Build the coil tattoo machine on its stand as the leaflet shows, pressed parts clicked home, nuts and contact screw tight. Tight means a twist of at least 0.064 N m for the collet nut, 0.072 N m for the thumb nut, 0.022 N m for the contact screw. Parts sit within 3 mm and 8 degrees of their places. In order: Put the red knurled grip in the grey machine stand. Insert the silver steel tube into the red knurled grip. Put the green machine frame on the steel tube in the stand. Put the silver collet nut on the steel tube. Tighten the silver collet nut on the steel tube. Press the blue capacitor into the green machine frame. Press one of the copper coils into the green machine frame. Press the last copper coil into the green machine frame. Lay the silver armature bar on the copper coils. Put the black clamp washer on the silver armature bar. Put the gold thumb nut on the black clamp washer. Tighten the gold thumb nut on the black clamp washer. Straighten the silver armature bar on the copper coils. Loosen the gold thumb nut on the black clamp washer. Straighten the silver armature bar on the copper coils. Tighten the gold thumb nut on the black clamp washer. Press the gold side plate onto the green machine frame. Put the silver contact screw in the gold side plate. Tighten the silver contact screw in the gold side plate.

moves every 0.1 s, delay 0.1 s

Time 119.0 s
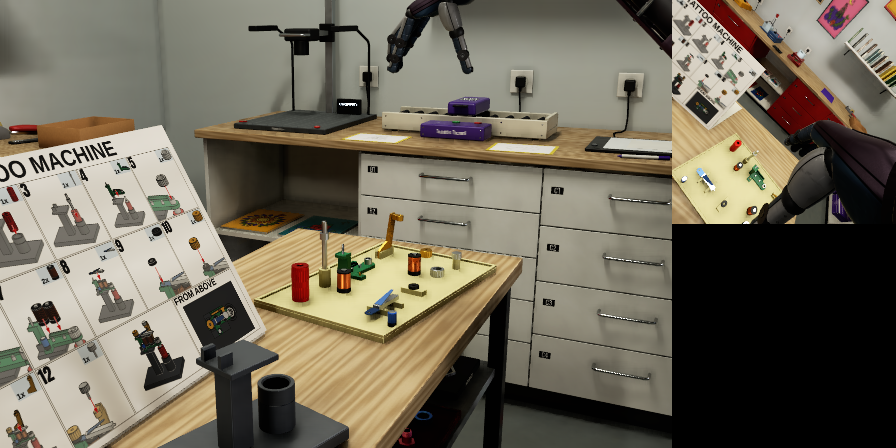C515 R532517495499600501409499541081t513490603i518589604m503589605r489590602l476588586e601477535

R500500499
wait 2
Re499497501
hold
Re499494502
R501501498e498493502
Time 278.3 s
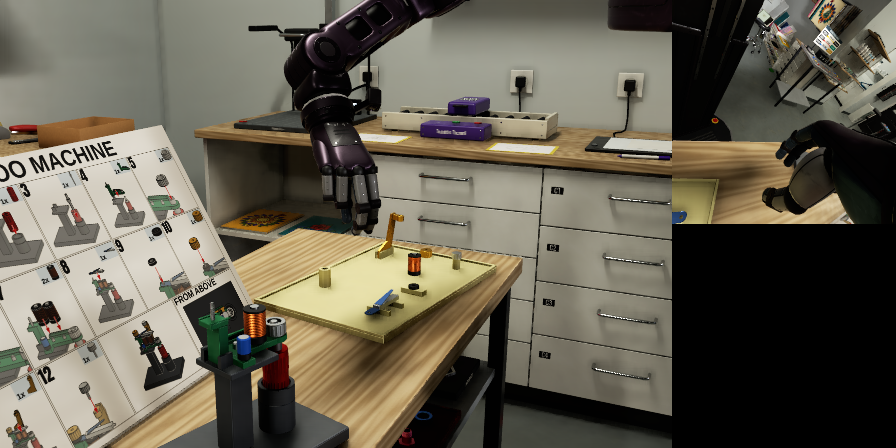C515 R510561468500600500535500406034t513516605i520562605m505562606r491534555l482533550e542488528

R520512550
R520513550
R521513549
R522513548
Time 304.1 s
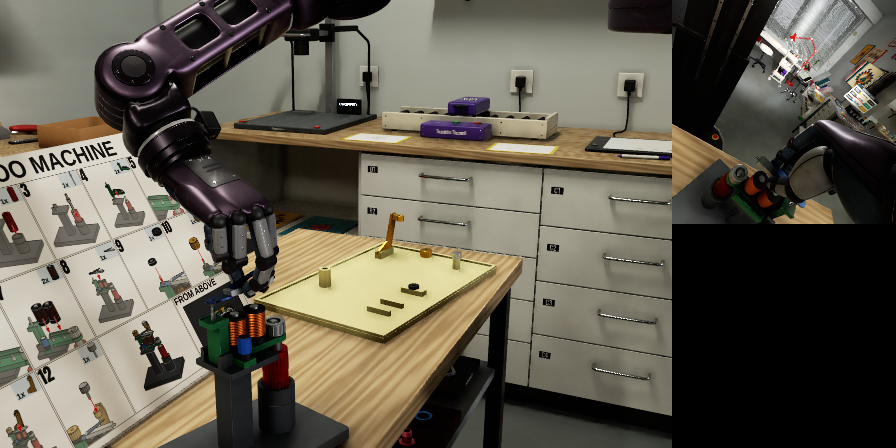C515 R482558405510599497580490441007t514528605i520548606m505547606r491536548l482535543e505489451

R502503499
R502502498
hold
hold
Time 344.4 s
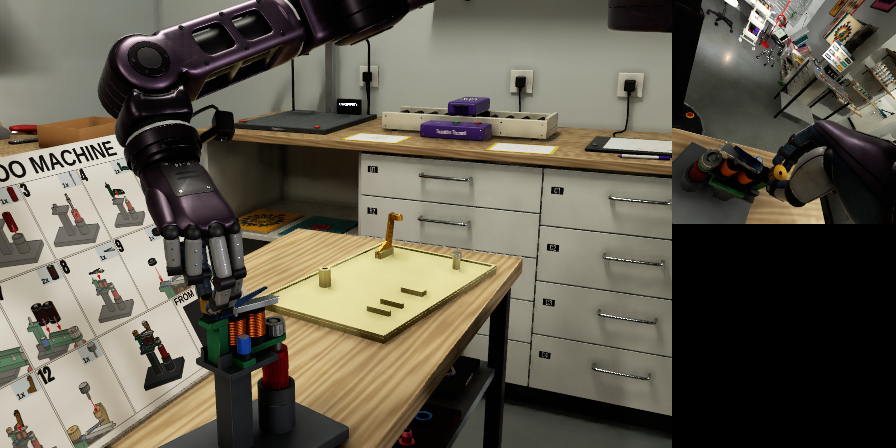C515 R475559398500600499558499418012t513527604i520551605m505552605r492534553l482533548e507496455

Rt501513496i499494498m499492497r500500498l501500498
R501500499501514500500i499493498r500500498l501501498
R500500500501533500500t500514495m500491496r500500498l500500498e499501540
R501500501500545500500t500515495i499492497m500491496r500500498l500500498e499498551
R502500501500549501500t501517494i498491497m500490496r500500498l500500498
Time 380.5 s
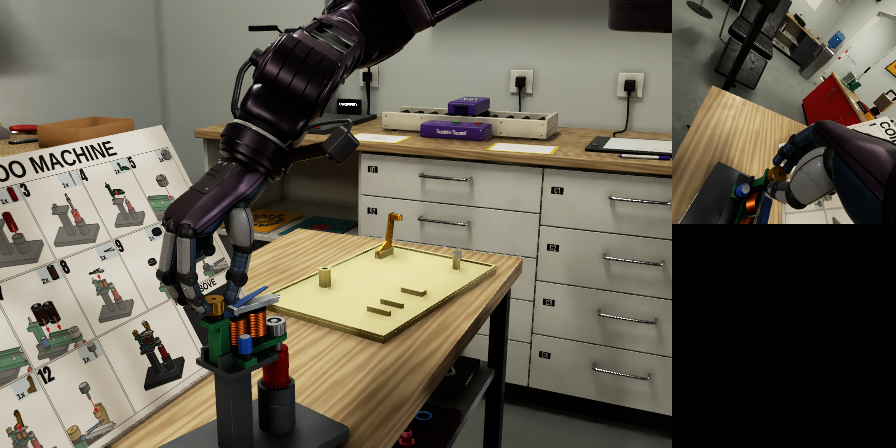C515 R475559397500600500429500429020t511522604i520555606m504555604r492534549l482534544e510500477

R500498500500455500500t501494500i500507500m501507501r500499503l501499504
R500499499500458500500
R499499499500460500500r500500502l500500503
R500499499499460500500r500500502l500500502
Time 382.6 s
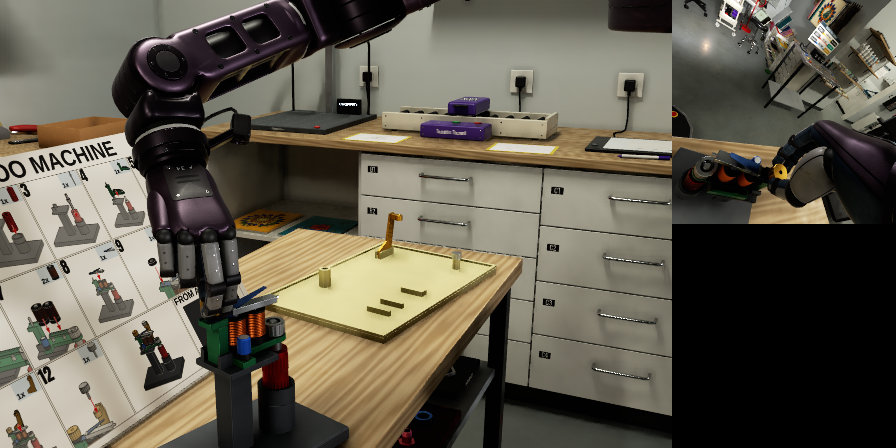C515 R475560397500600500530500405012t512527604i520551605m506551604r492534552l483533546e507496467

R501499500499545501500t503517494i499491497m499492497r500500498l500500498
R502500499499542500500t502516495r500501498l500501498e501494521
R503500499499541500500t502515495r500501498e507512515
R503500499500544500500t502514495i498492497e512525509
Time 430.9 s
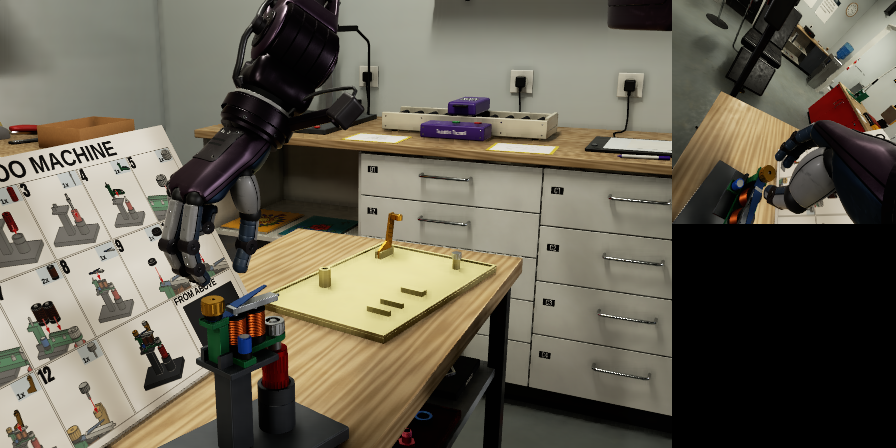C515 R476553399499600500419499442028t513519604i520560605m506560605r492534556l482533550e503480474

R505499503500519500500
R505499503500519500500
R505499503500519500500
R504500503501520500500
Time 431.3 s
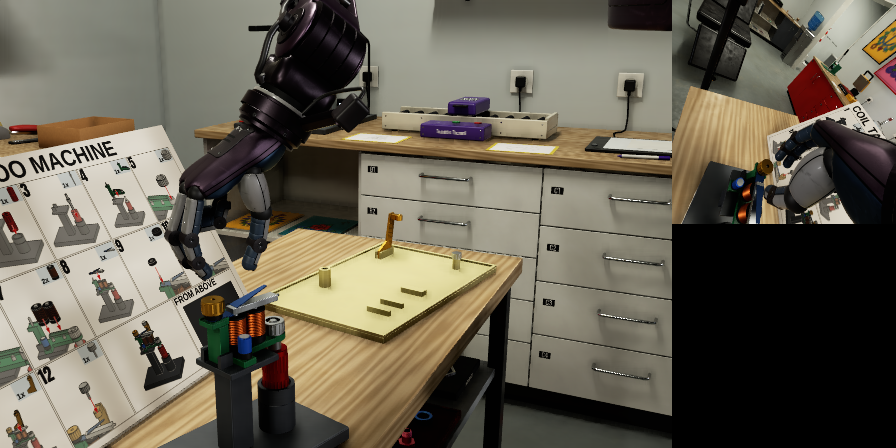C515 R477552400499600500406499466028t513519604i520560605m506560605r492534556l482533550e503483472

R504500502501519500500e500505489
R505501502501519500500e499502487
R505501502500519501500e498497485
R505501502500519501500e498494483
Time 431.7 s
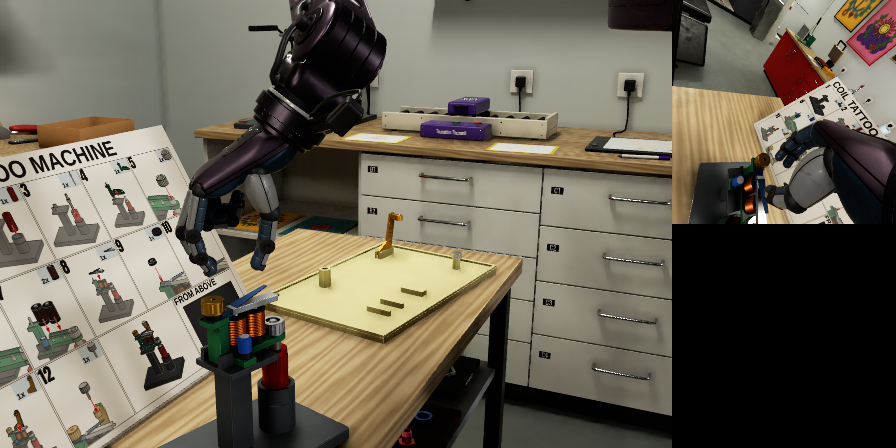C515 R479553402500600500400500493028t513519604i520560605m506560605r492534556l482533550e503484467

R504500502500520500500e497488480
R504501502501520499500e497481476
R504501502501519500500e498478473
R504500502501519500500e499477473
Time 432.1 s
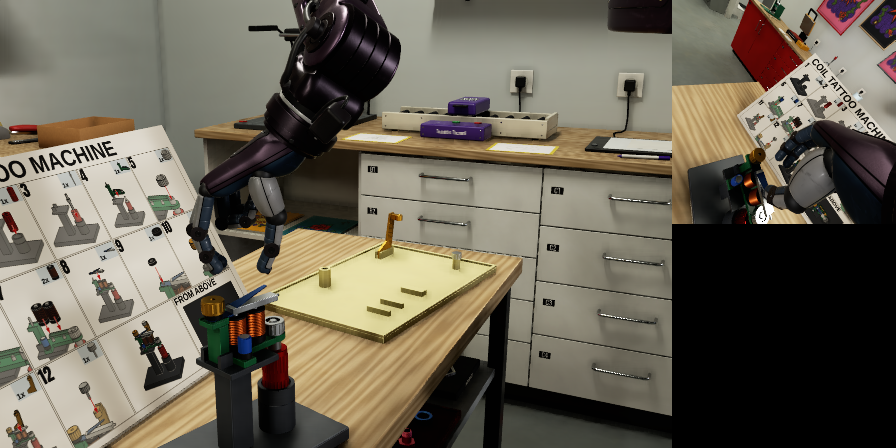C515 R480553403500600500402500520028t513519604i520560605m506560605r492534556l482533550e502477458

R504500502500520500500e501480473
R504500503500520500500e502484476
R504501503501519500500e503488478
R504503503501519500500e503493481
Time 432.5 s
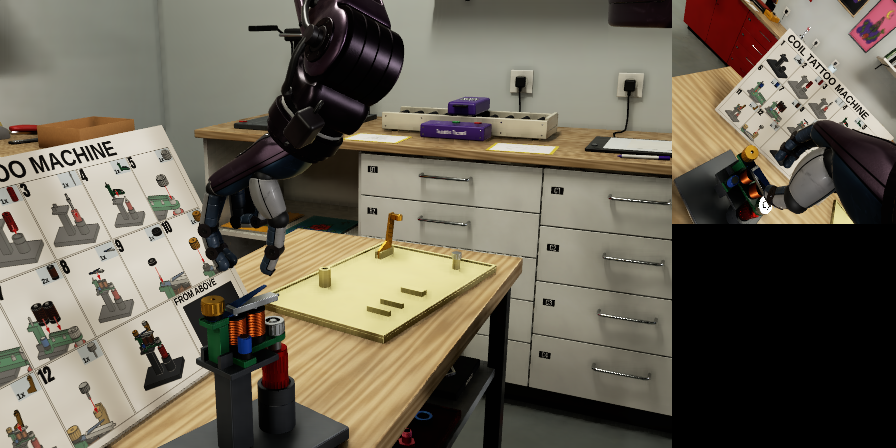C515 R481554404500600501411499546028t513519604i520560605m506560605r492534556l482533550e503471449

R503502502500520500500e504494481
R504503501500517500500e504497484
R504505501501511500500e503502489
R504510501e502508494
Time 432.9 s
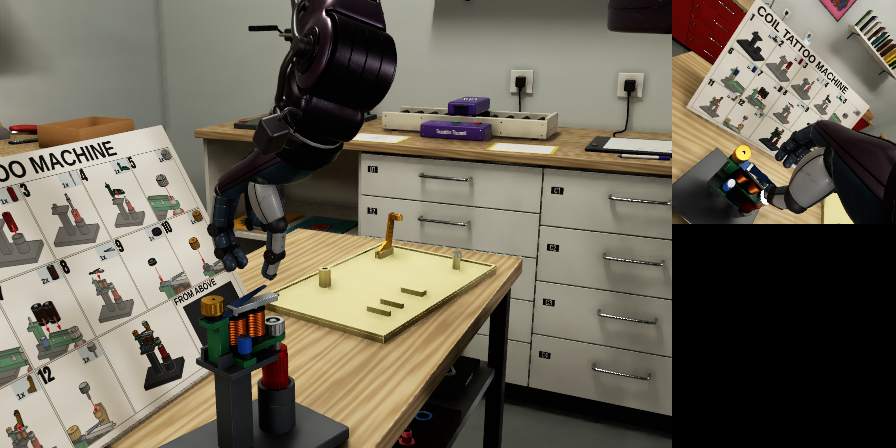C515 R482555405500600501426499567028t513519604i520560605m506560605r492534556l482533550e504470442

R502512502500501500500e501510499
R500513502e500513501
R500514501e501515501
R501511501e501512500
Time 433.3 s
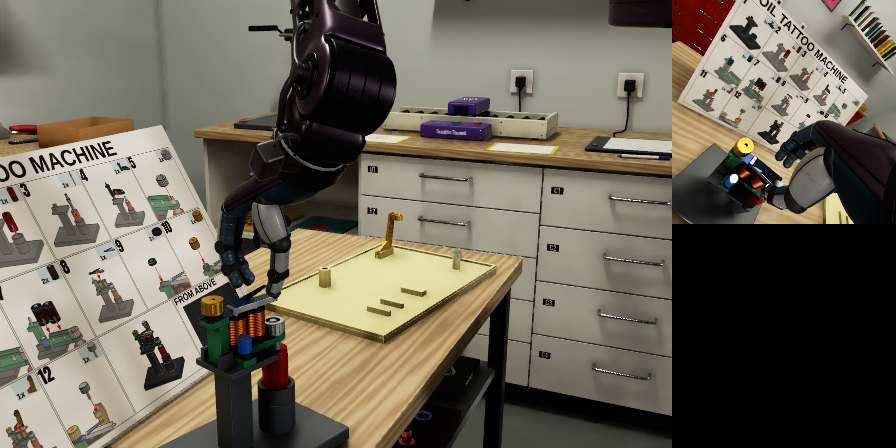C515 R482560406500600501427499569028t513519604i520560605m506560605r492534556l482533550e504475442

R501506500e501506500
hold
hold
R501499500t500504500i500497500m500495500
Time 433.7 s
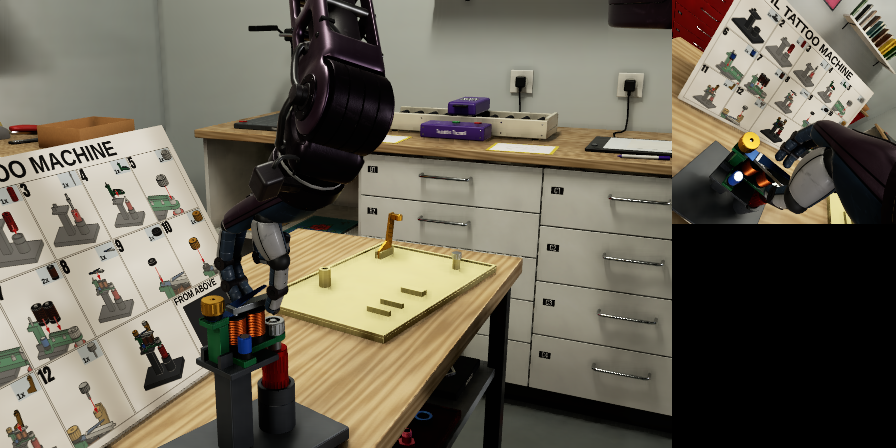C515 R482563406500600501427499569028t513519604i520560605m506560605r492534556l482533550e505476442

hold
Rt500504500i500496500
Rt500503500i500497500m500495500
Rt500503500i500496500m500495500
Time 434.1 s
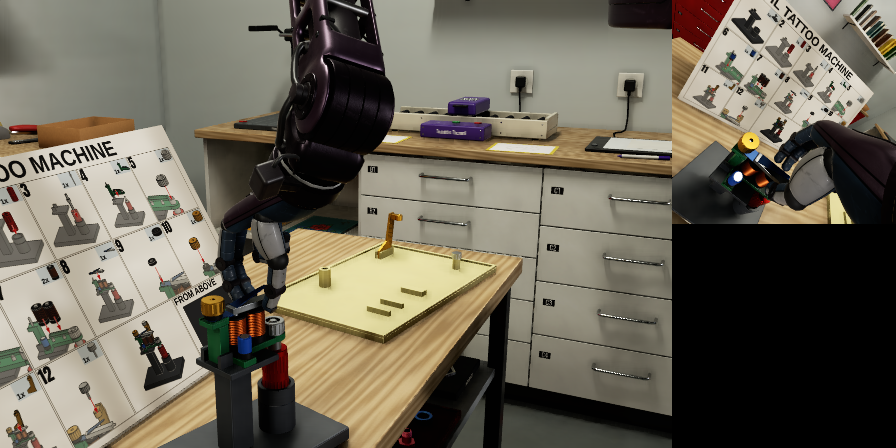C515 R482563406500600501427499568019t513523604i520556605m506554605r492534556l482533550e504476443

Rt500503500
Rt500503500i500496500m500495500
Rt500503500i500496500m500495500
Rt500504500m499500500
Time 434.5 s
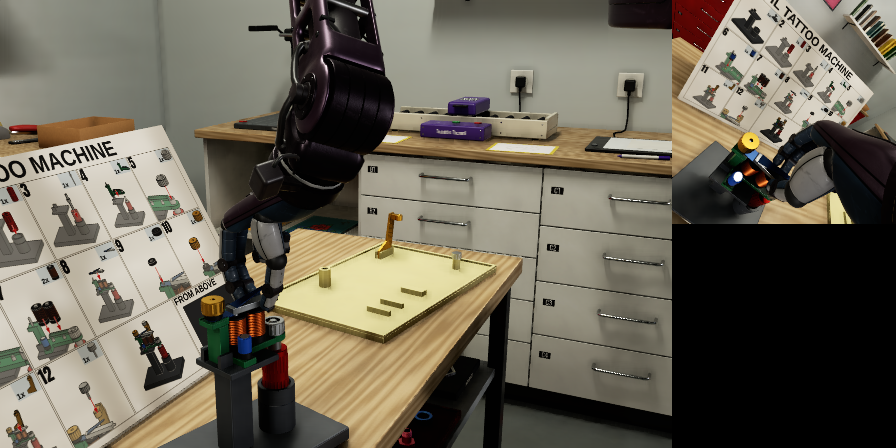C515 R482563406500600501427499569012t513526604i520551605m506550606r492534556l482533550e504476443

Rt500499500i500496500m500501499
Ri500496500
Ri500496500
Rt500507498i499499499m500497499r500500499
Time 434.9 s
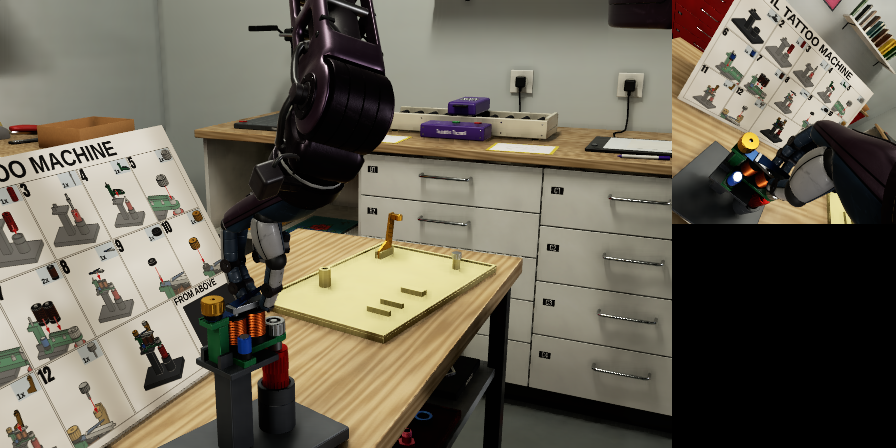C515 R482563406500600501427499569012t513525604i520548606m506550605r492534556l482533550e504476443

Rt501514496i499496498m499494498r500500498l501500498
Rt502519494i498493497m499491497r500500497
Ri498491497
Rt501515495i498491496r500500498l500500498
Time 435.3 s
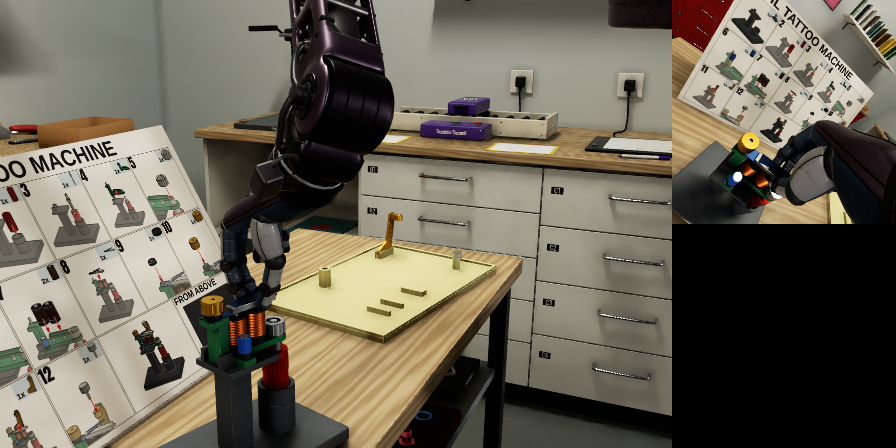C515 R482563406500600501427499568006t513530604i520549605m505548605r492533553l483533548e504476443

Rm500492496r500500498
R501499500500499500500r500500498l500500498
R501499500500497500500r500500498l500500498
R501499501500496500500e498502506
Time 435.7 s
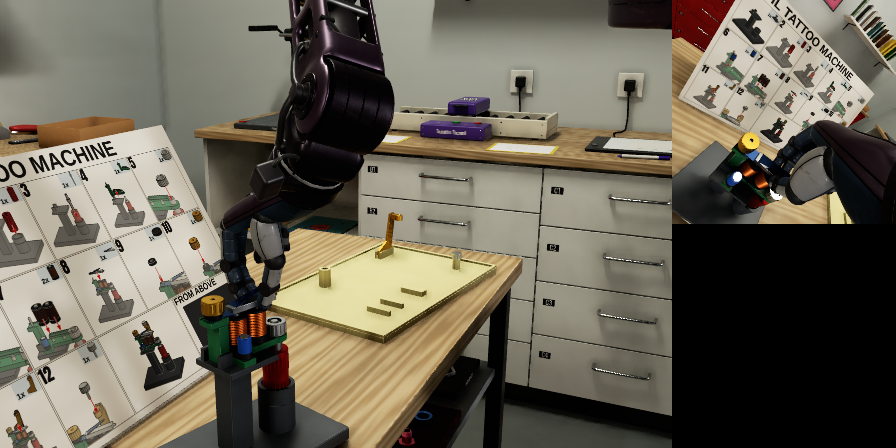C515 R482563406500600501426499567006t513529604i519548605m506548604r492533551l482533546e504476443

R500500501500495500500m499493497r500500498l500501498e498504508
R500500501500495500500e499504506
R499500501500495500500e499503506
Ri499493498r500501499l500501499
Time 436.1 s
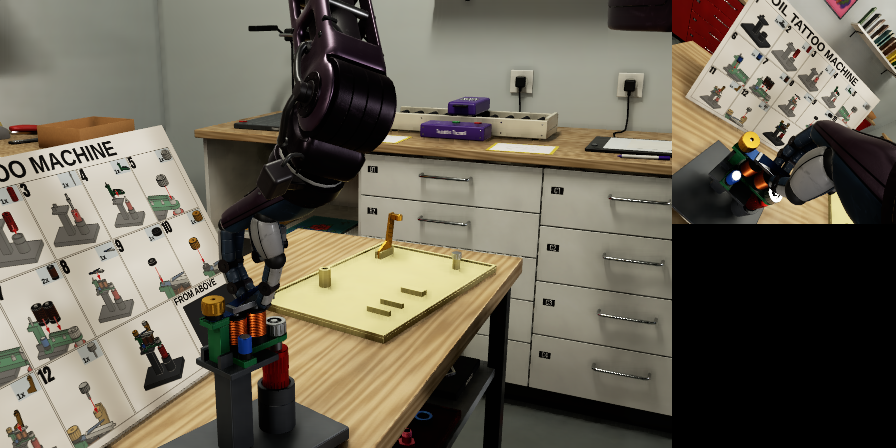C515 R482563407500600501422499562006t513529604i519548604m505548604r492533549l482534544e504477446

hold
hold
R500500500500497500500r499501499l500500499
R499500500500495500500t501512496i500494498m500495498e499502506
Rt500504499i500498499m500498499r500500499
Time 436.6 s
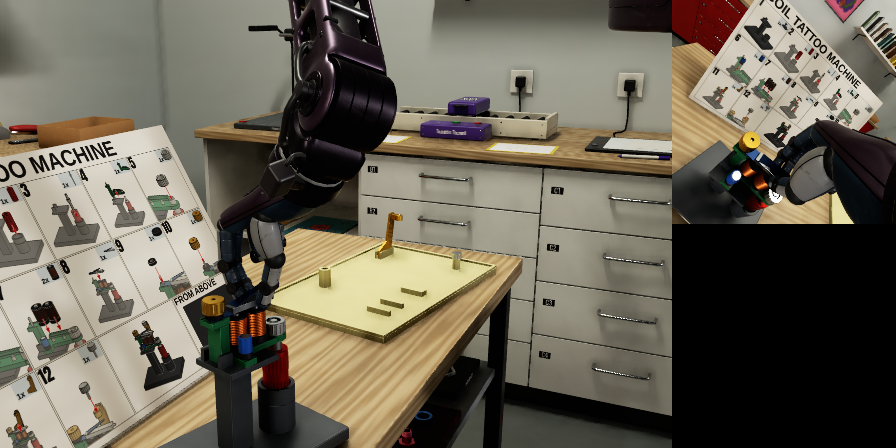C515 R481563407500600501419499559006t513529604i519548605m505547604r492535548l482535543e504477447

Rt500499500i500501500m500501500r501499501l500500501
Rt500497500i500503500m500503500l500500501
Rt500495500i500505500m500505500r500500501
Rt500489500i500511500m500512500r500500502l501499503
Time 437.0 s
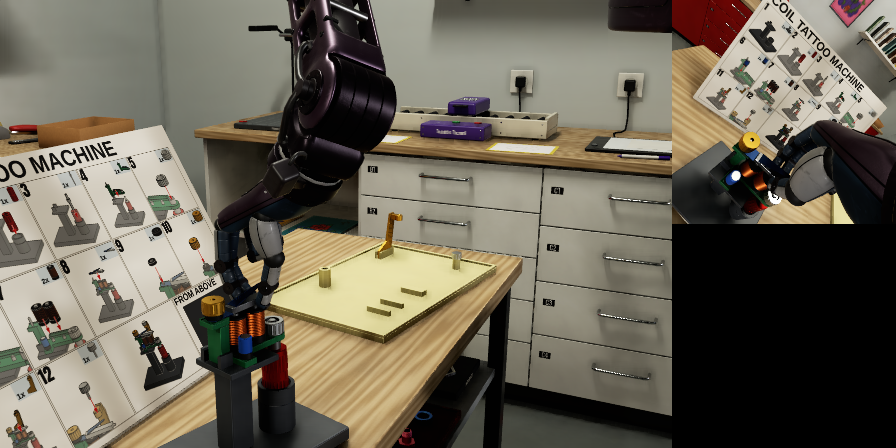C515 R481563407500600501418499558011t513526604i520550605m505549604r492534548l482535544e503478448

Rm500510501r499501504l500499503
Rt500495500r499500504l500500503
Rl500499503
Rm500501500r500500502
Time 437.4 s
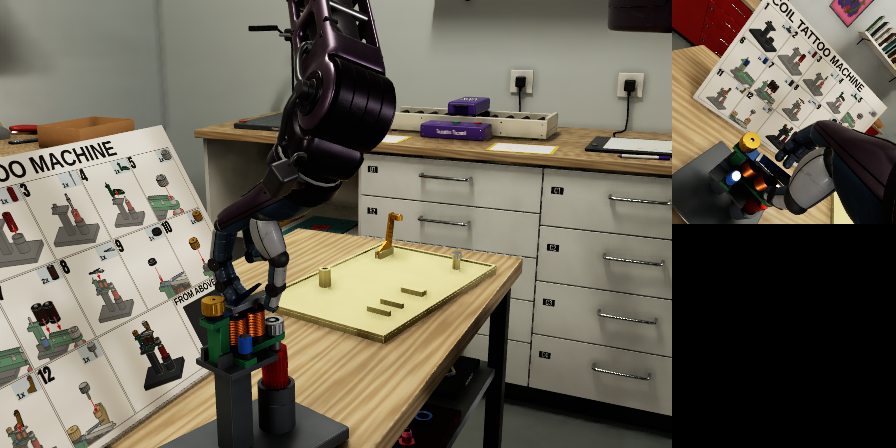C515 R481563407500600501418499558030t513517604i519560605m505560605r491534553l482534547e503478448

R501498500r500500502l501499503
R501490499500499500500l500500501
R501481499500498500500r500500502l500500501e498482501
R502476499500493500500e497478505
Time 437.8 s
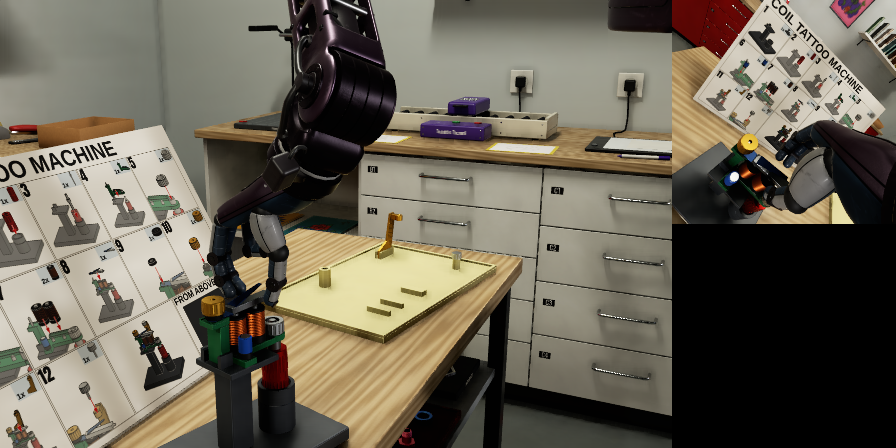C515 R481559407500600501418499557030t513518604i519560605m505561605r491534555l482533550e503475448

R502476499500487500500
R501481499500483500500
R499485498500481500500
R499489498500481500500
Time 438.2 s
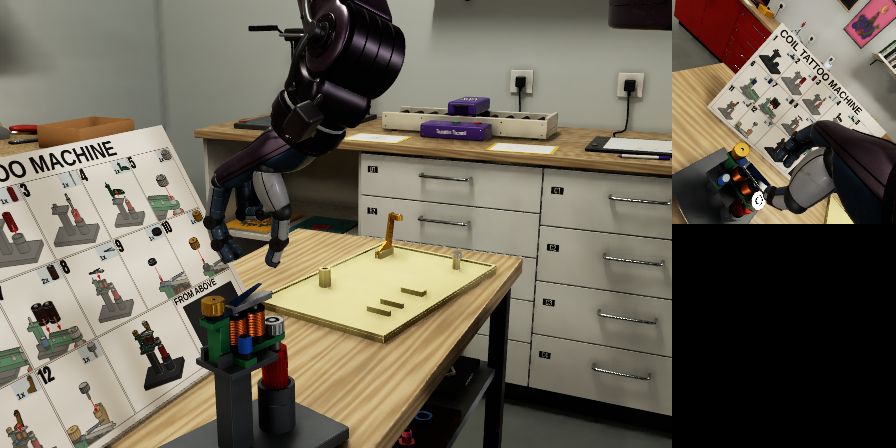C515 R481551406500600501407499538030t513518604i519560605m505561605r492534556l482533550e502467453

R500490498500481500500
R501490498500481500500
R500490498500480500500
R499491497500480500500e499496519
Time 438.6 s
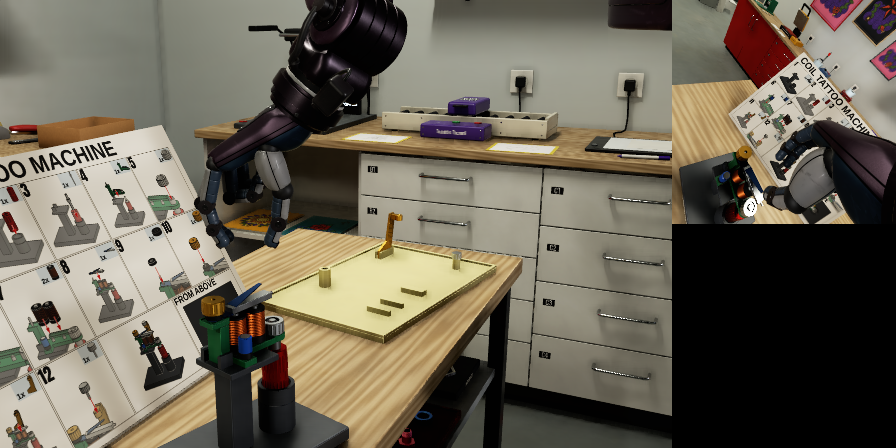C515 R481547406499600501401499511030t513518604i519560605m505561605r492534556l482533550e501462458

R498491497500481500500
R498491497500481500500
R498491495500481500500
R498493493499481500500
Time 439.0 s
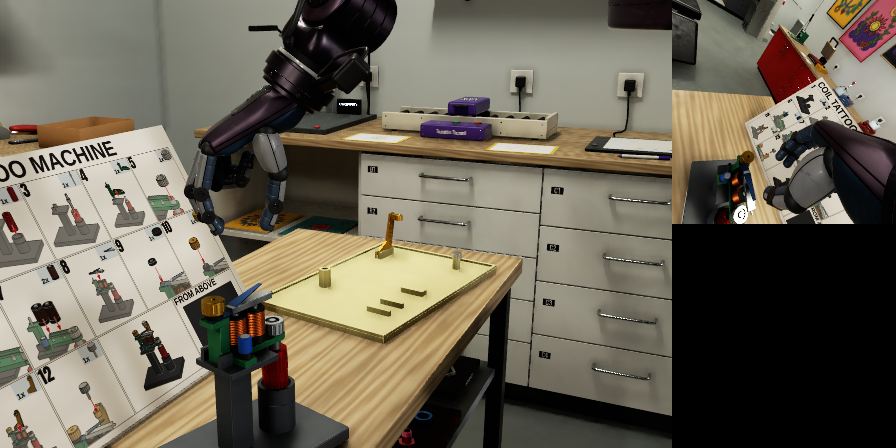C515 R480544404499600501401499483030t513518604i519560605m505561605r492534556l482533550e501460464

R496495493499481500500
R496497493500481500500e501493505
R496500494500483500500e501494502
R496502493500482500500
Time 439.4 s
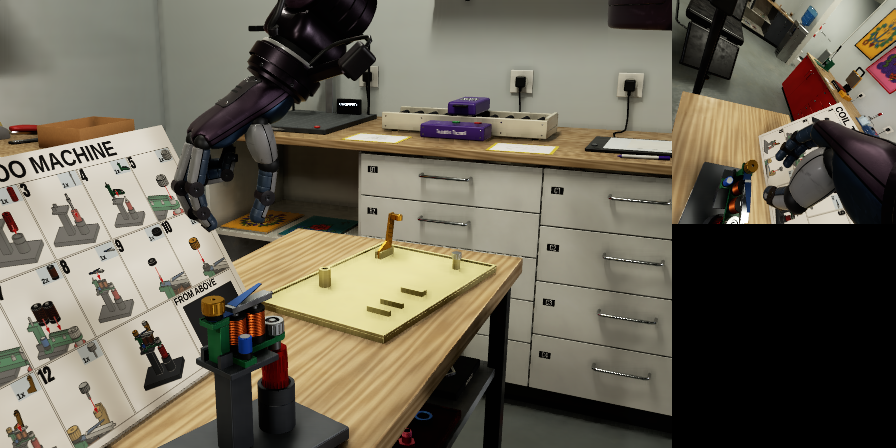C515 R478543402499600500409499459030t513518604i519560605m505561605r492534556l482533550e502457466

R496503493500481500500
R497505493500481500500
R497506494499481500500
R498507495500481500500
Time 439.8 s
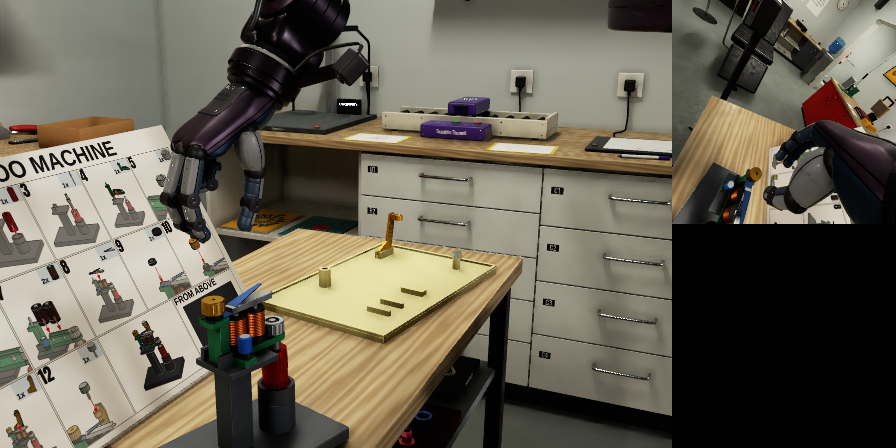C515 R476545399499600500423499436030t513518604i519560605m505561605r492534556l482533550e502457467

R498507495500481500500
R498507495500481500500
R499508496500481500500
R499508497500481500500
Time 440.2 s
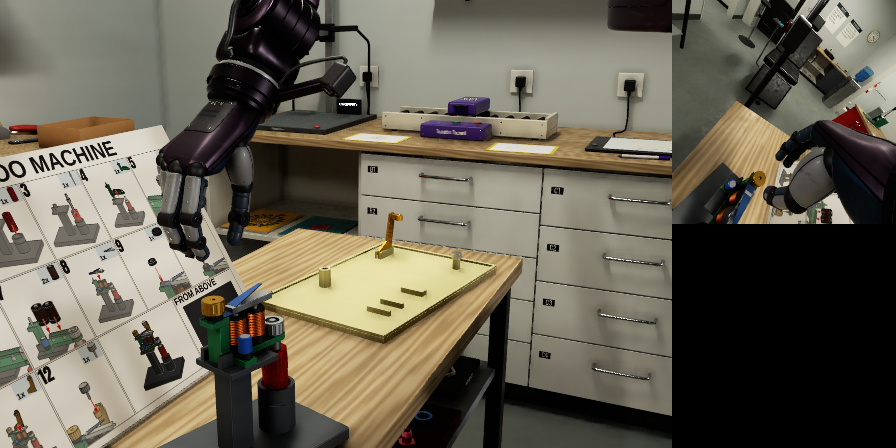C515 R475548398499600500443500418030t513518604i519560605m505561605r492534556l482533550e502457463

R499508497500481500500
R500508497500485500500
R501507497499489500500
R501507496499492500500
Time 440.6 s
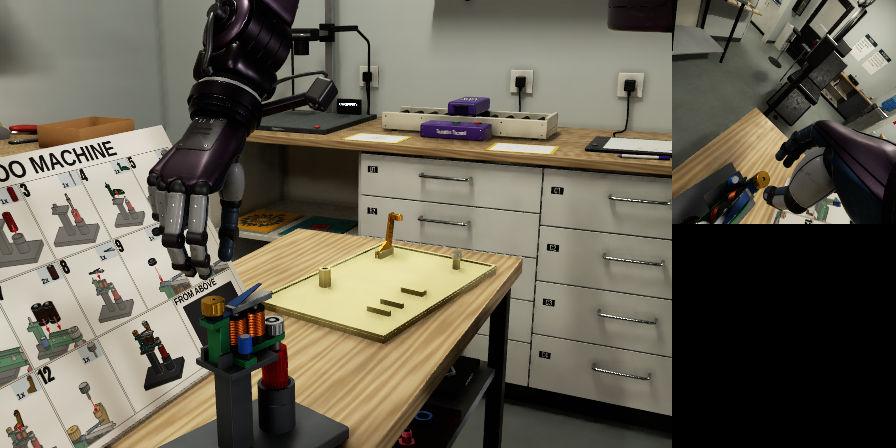C515 R475551397499600499463499407030t513518604i519560605m505561605r492534556l482533550e502457458

R500508498500493500500e499510499
R500511499
R501516501501498500500
R501517501
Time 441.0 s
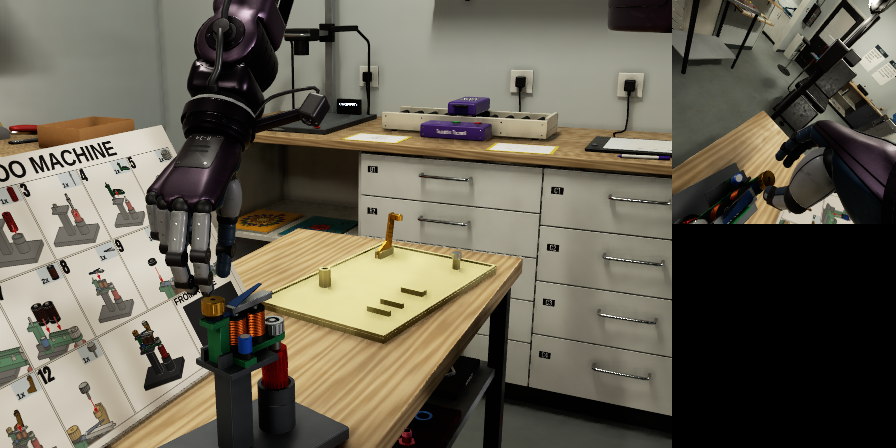C515 R475556397500600499469499405030t513518604i519560605m505561605r492534556l482533550e502461457

R502514501
R502508500
R501503500
hold
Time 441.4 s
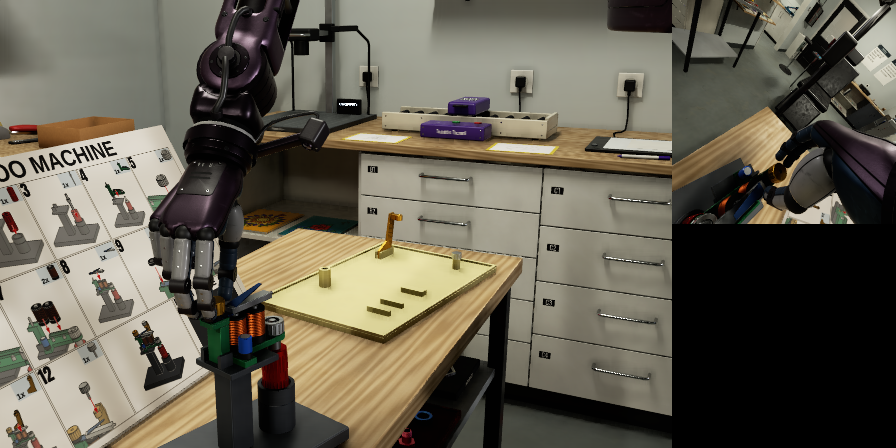C515 R475560398500600500469499405030t513518604i519560605m505561605r492534556l482533550e501465457

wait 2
Rt500510500i500491500m500495500
R501499498
Rt500504500i500496500m500495500
Rt500503500m500495500
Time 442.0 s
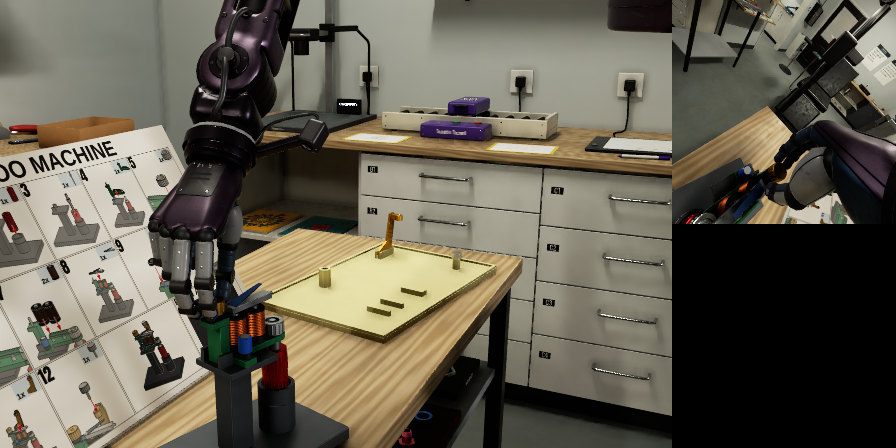C515 R475560397500600500469499405017t513525604i520554605m505556605r492534556l482533550e501465457

Rt500503499i500498499m500499499
Rt501512496i499493498m500495498r500500498l501500499
Rt502520493i499489497m500493497l501500498
Rt503522491i499488496m499491496r500500497
R501499499500510500500i498488496l500500498
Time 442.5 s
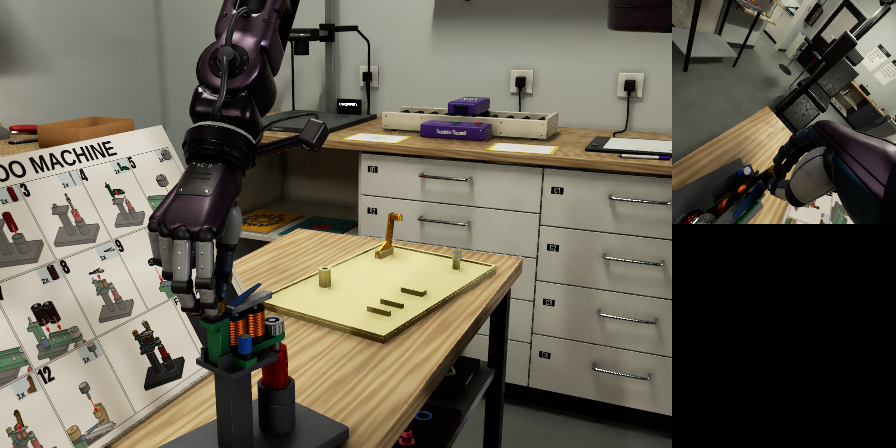C515 R475560397500600500469499405012t512528604i520553605m505552604r492534554l482533549e501465457

R501499498500528500500i498488496r500500498l500500498
R501499498500542501500m500492497r500500498
R501499498500547501500r500500498l501500498e500506500
R501499499500548501500
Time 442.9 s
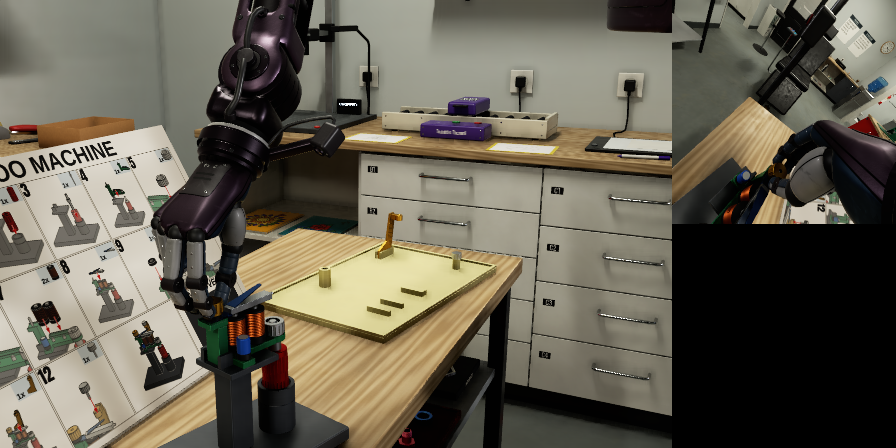C515 R474560397499600499434499425011t512528604i520552605m504552604r492534551l482533546e502465456

R501499500501548500500r500500498l500500498e500533509
R501499500501538500500e501535509
R501499501501521499500e501522505
Rt505519493r500501498l500501499
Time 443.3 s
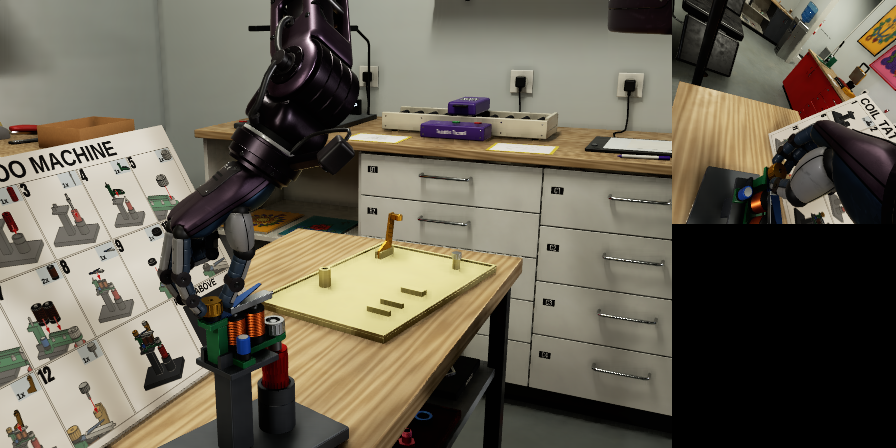C515 R474560397499600500404499474011t511528603i521552605m505552604r492534549l482533544e502475458

hold
hold
Rt505518493m500493497r500501499l500501499
Rm500494497
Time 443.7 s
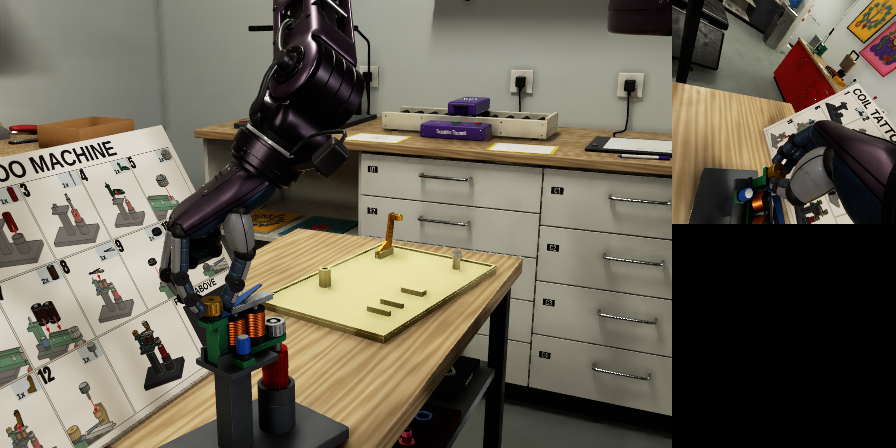C515 R474560397499600501403500476011t511528604i521552605m505551604r492535548l482534544e502476458

Rt505517494i497489497
R500498499r500501499
hold
Rt504516494i498489496m500495498
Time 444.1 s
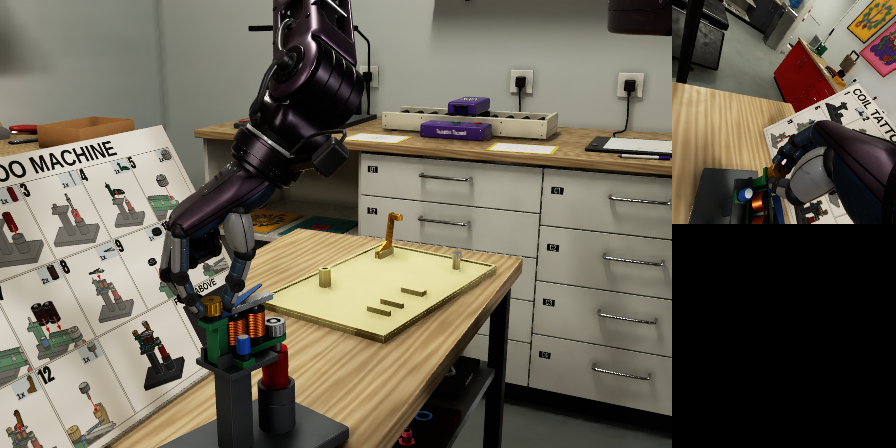C515 R474560397499600501403500476012t512527604i520552606m505551604r492536547l482535543e502476458

Rt504515495i499490497m501497499
Rt504514496i499491497
Rt503510497i499493498m500498499
R501499498500503500500t501504499i499498499m499499499
R501498498500502500500t500499500i499501500m499501500e501507504
R501496499500487500500t500497500i499504500m500503500e501511520
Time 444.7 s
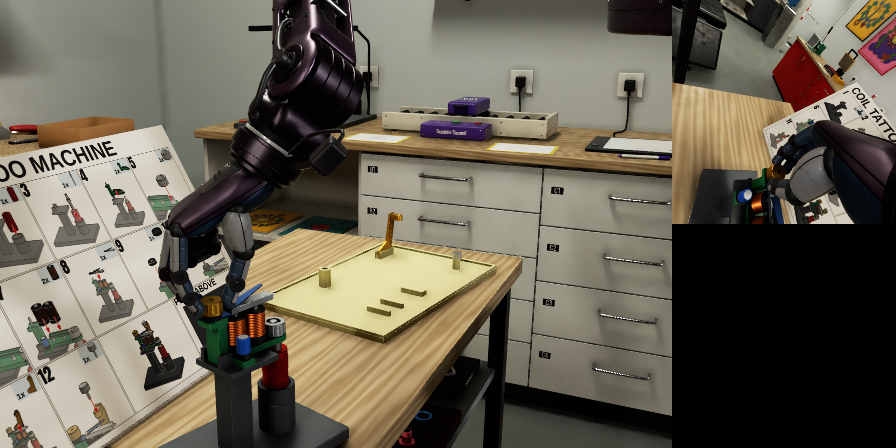C515 R474560397499600501403500478014t512525605i520553606m504552604r492536547l482535543e502477459

R501494500500468500500t500496500i500505500m500505500e502513535
R502496501500457500500t501491500i500510500m500511501r500499504l500500502e502509535
R502499500499455500500i500507500m500508501r500499503l500499503
R502502499499459500500t501495500m501505501r500498506l501498505
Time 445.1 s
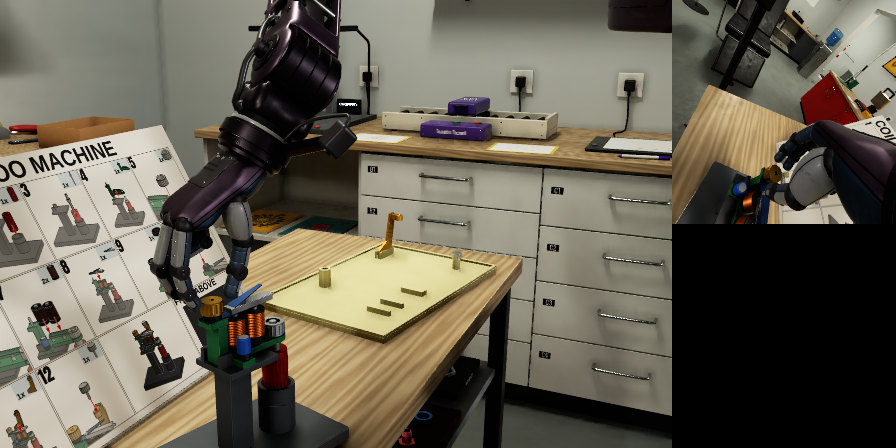C515 R474558397499600501426500433031t512518605i520561606m504561605r492535549l482535544e502479470

R501504498499463499500r500500503l500499503e497478490
R501504497500470500500t500508500i500493500m501492500r500499505l500499504e497472476
R499501498499483501500t500507500i500489500m500489500l500500503e498478479
R499499500i500494500m500495500e499489489
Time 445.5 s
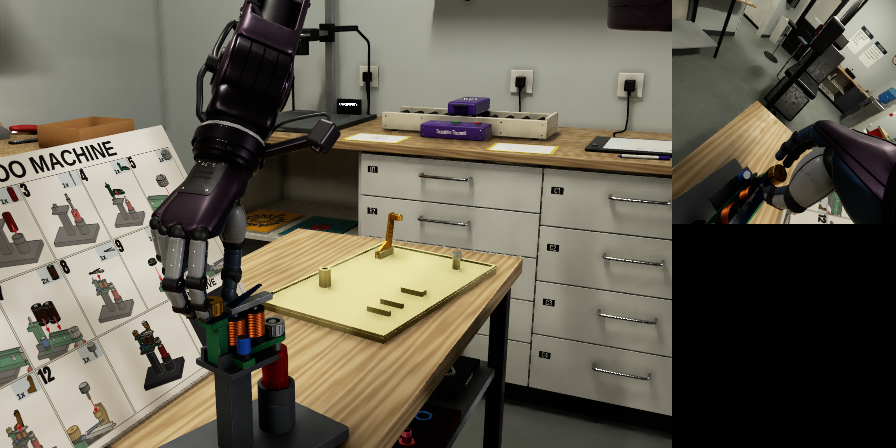C515 R474560397499600499459499409022t513521605i520557606m506556605r492534555l482533549e501470464

Rt500505500i500494500m500495500e500497498
Rm500498500
Rt500504500
Rt500505498i500496498m500498498
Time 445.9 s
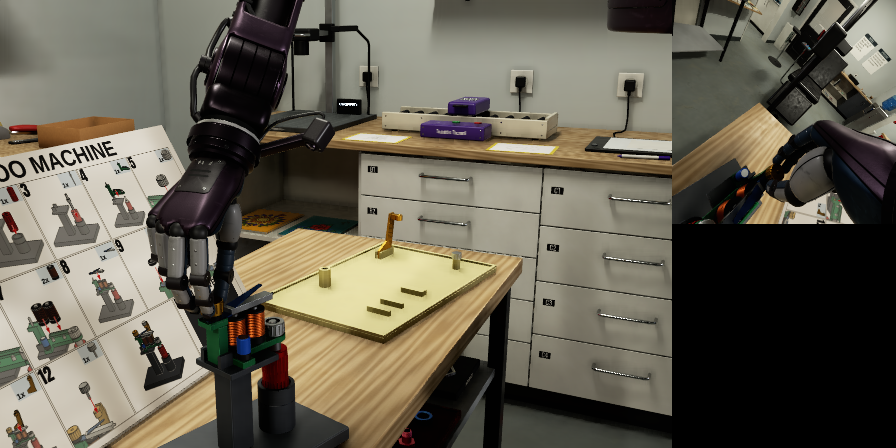C515 R474559397499600499459499409015t513525605i520553606m505552605r492534555l482533550e501469463

Rt501512496i499492497m499495497r500500498l500500498
R503501499501503500500l501500498
R503501499501515500500t501514495i499492497m500494498r500500497
R502500499500526500500t502518493i498490496m500493497l501500498
R500499500500534500500t504520492i498489496m500491497r500500498e507535518
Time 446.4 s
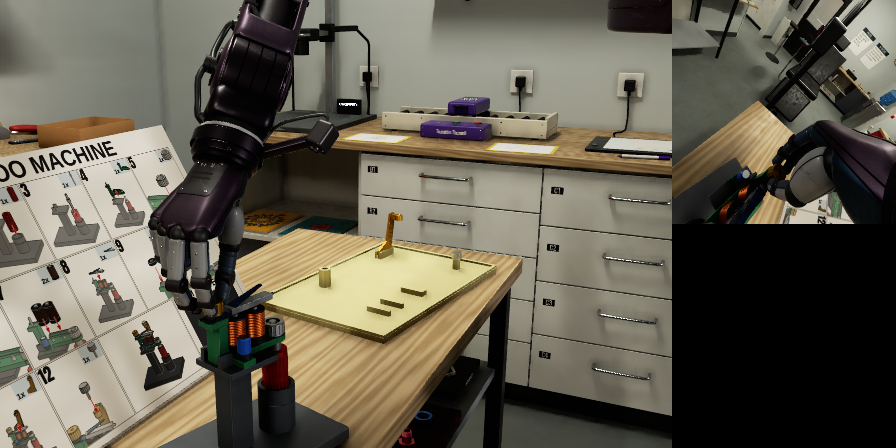C515 R475560397500600500448500415012t511527604i520551605m505551604r492534553l483533548e502478470

R501499499500541501500m499491496r500500498l500500498e506529502
R501499498500545501500r500500498l500500498e505525492
R501499498499531501500r500500498
R500499498500513501500
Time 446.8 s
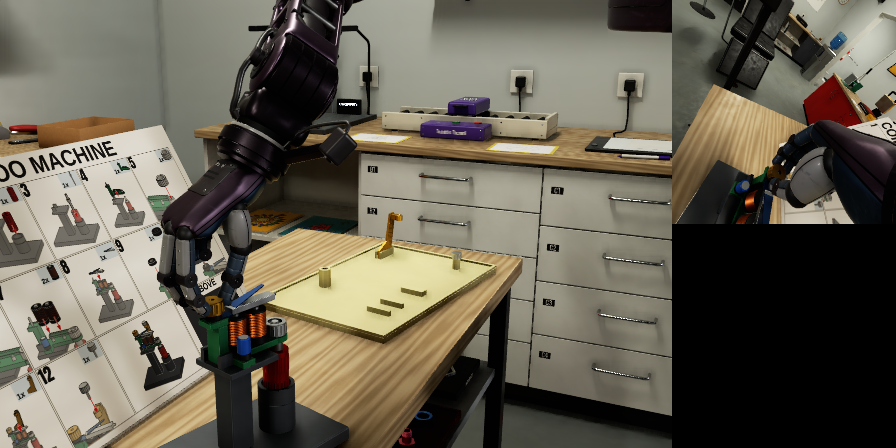C515 R474560397500600500411500454011t511527603i520551605m504551604r492534551l483533546e504488470

Rt506515495i498491497m501493497r500500498l500500498
Rt507517494
R501499499
R501499498500502500500t503509497i499495498m500496498
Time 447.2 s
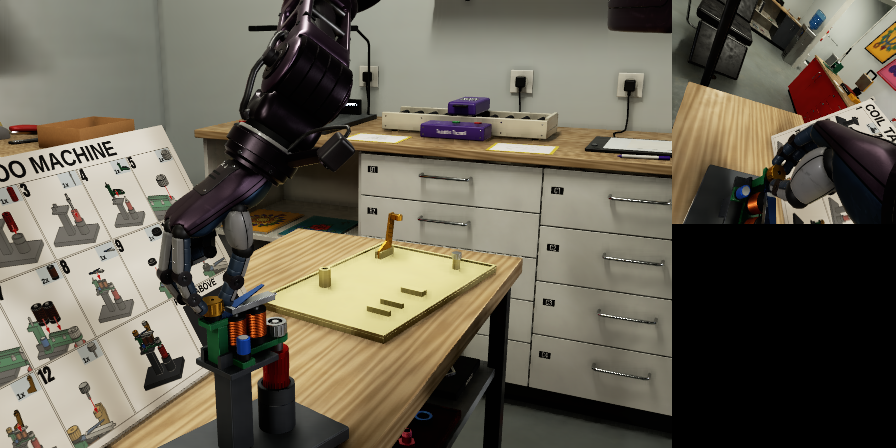C515 R474560397499600500409499459011t511527604i520551605m505550604r492534549l482533544e504488469

R501499498500505500500t499500500i500499500m499500500r500500501l500500501
R501498499500493500500t499498500i500502500m499502500
R501496499500470500500t500497500i500505500m499504500
R502496500500457500500t501492500i500511500m500510500r500500502l500500501e495474512
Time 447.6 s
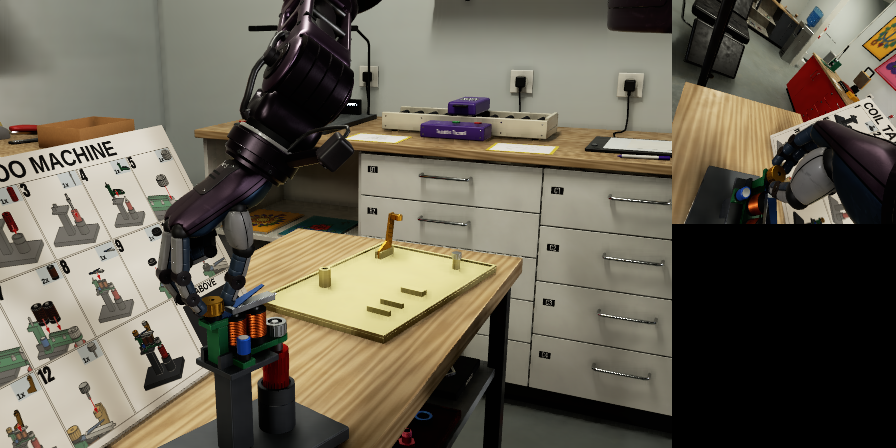C515 R474559397499600500412500453015t510524604i520552605m505552605r492533549l482533545e504487471

R501498501500460500500t502491500r500500503l500500503
R501502500500466499500t502494500
R502503499500470499500t502506500i500495500m501496500r499500505l500500505
R500501499499480500500t501507500i500489500m501490500l500500503e496472478
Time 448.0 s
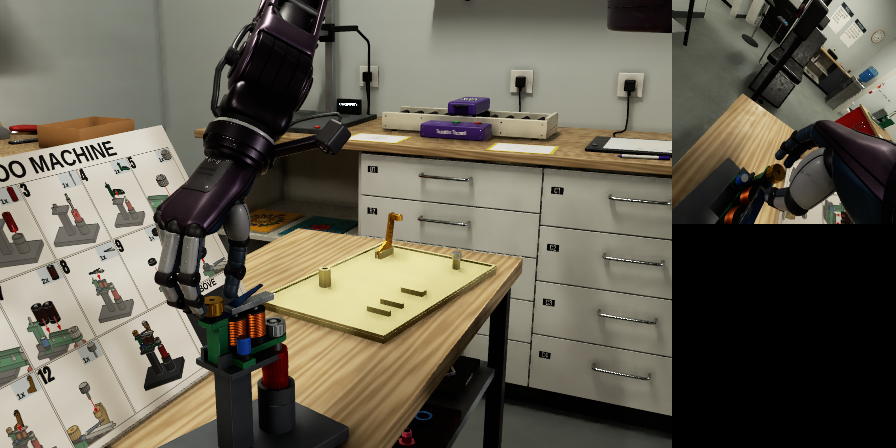C515 R475560397500600500449500414033t512516604i520562605m505561605r492533552l482533547e502475468

R499499499499492501500e498486487
Rt500504500i500495500m500496500e500495497
Ri500498500m500498500
hold
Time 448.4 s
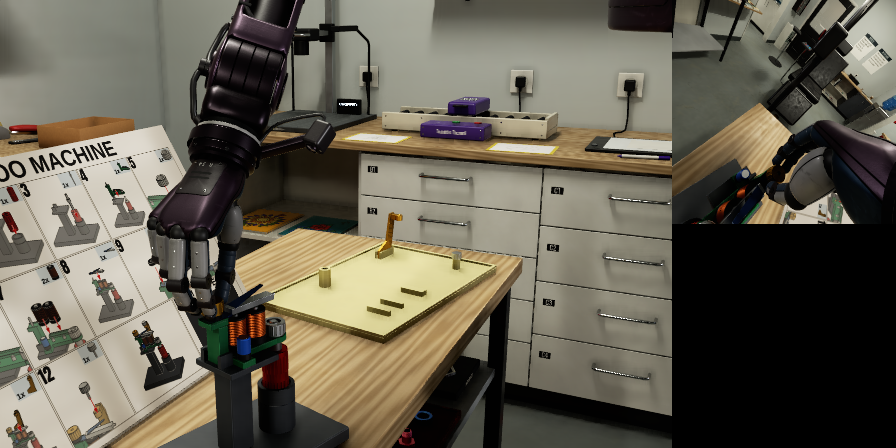C515 R474560397499600499460499409016t512524604i520552606m506552605r491533556l482533550e501471465

R502500499501501500500t500504500
R503501499501511499500t501506499i499495499m499497499r500501499
R502501499500523500500t502515495i498491497m499493497r500500498l500500498
R500499500500530501500t503522491i498488495m499489495r500500497l501500498
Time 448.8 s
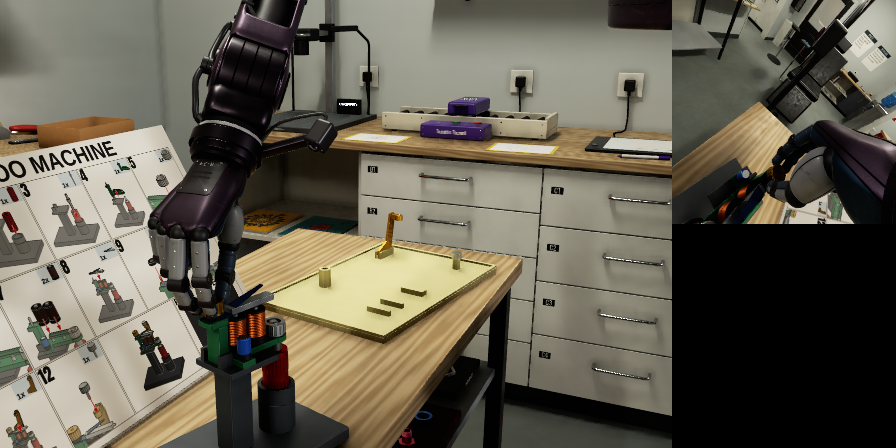C515 R475560397500600500451500413013t512525604i520551605m505552605r491534555l482533550e502478470

R499499500500537501500t503520492i498490496m500490495
R499499498500545501500t504519493i498490497m500489496r500500498l501500498
R500499498500538501500t505520493i498490497r500500498
R500499498500520501500t506520493r500500498l500500498
